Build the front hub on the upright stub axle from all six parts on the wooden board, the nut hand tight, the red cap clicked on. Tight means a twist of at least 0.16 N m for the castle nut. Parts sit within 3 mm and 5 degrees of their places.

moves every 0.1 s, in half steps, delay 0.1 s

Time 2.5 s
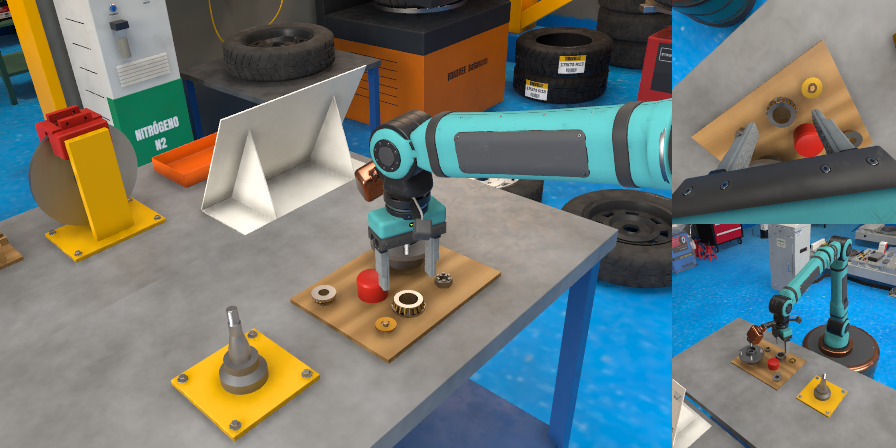C531 R519657460500600499408499462072

hold
R502510504
hold
hold
hold
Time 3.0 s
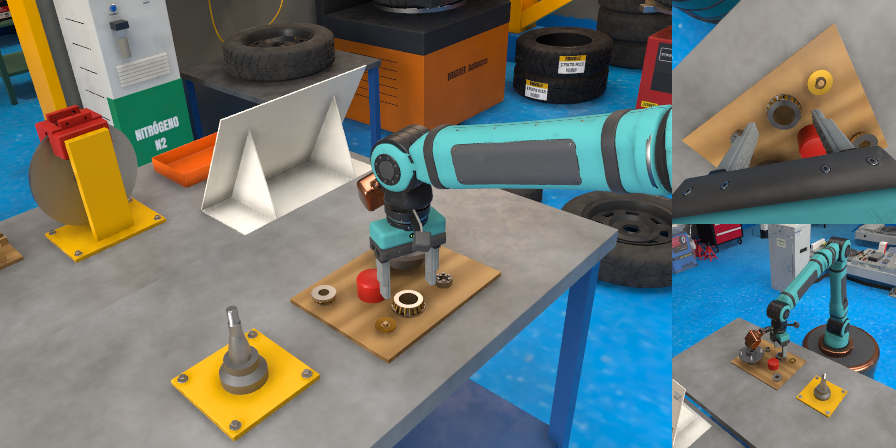C531 R519662462500600500407500462072

hold
hold
hold
R504496498
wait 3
R501500497
R501518497
R501536497
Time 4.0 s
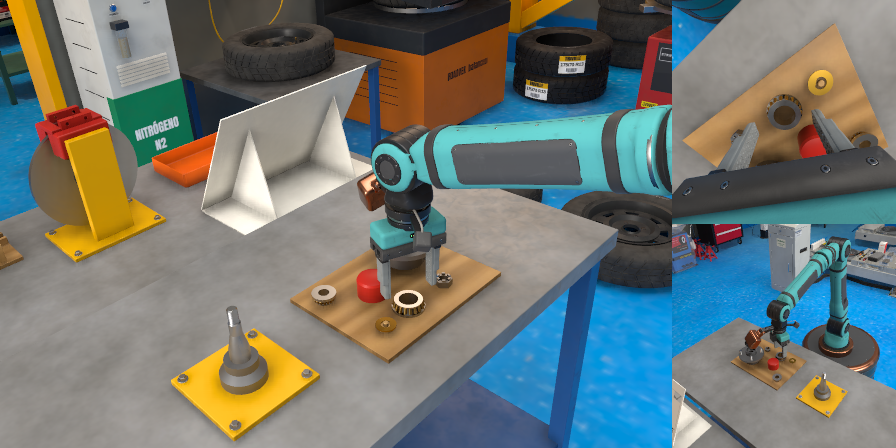C531 R519662462500600500407500462072

R500546500
R502544499
R502530499
hold
hold
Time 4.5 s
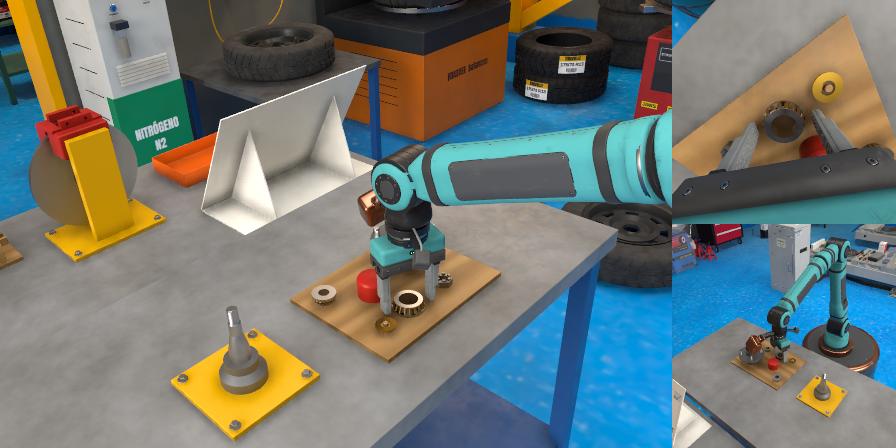C531 R519670462500600500407500462072

hold
hold
R502498499500500500460
R502496499500500500460
R502496499500500500460
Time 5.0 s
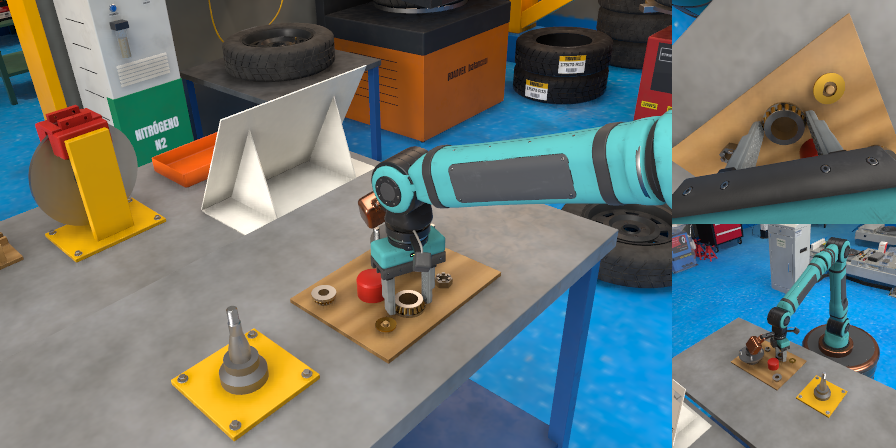C531 R519671462500600500407500462055

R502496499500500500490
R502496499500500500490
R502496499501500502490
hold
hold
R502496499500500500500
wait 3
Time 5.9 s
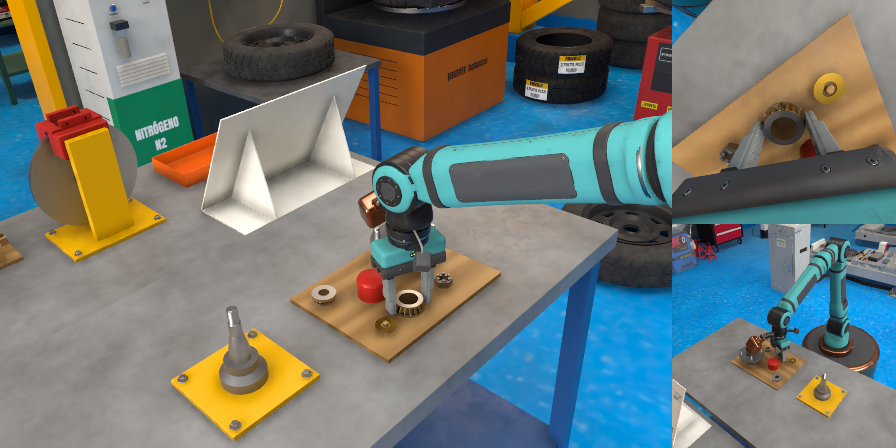C531 R519671462500600500407500462055

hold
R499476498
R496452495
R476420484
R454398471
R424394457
